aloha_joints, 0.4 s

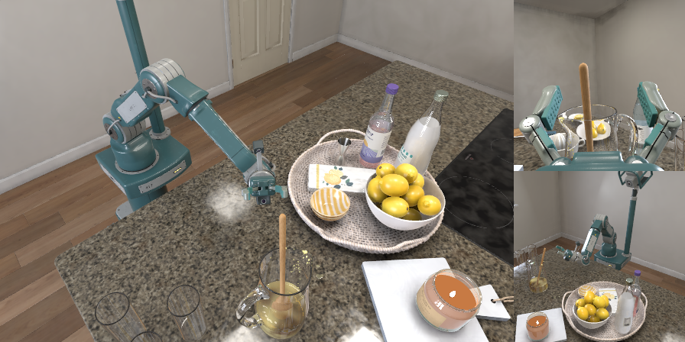R joints -11 41 85 -139 84 -39, 719 2 268, 64 -54 54, -64 -77 0, 66. Base. Camera 1030 -324 776, -52 50 -70, 70 71 -1
[-0.189, 0.720, 1.484, -2.431, 1.464, -0.679, 0.94, 0.000, 0.000, 0.000]

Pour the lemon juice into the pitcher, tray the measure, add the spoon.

[-0.226, 0.556, 1.632, -2.327, 1.379, -0.723, 1.00, 0.000, 0.000, 0.000]
